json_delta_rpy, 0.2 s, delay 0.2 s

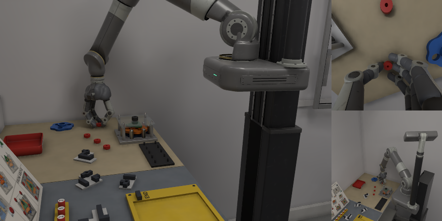R 565 -288 26, 0 0 -100, 92 -38 0, 23, tips 0 -20 176, 30 13 176, 0 25 179, -30 13 176. Base. Camera 500 1081 467, -16 -95 -28, -99 16 2

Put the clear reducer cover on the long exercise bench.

{"arm": {"position": {"x": -0.2, "y": 0.1, "z": 27.4}, "grip": 0.23, "thumb": {"thumb_x": 0.0, "thumb_y": -3.7, "thumb_z": 1.0}, "index": {"index_x": 0.0, "index_y": 7.6, "index_z": 1.0}, "middle": {"middle_x": 0.0, "middle_y": -0.5, "middle_z": -0.2}, "ring": {"ring_x": 0.0, "ring_y": 6.0, "ring_z": 1.0}}}
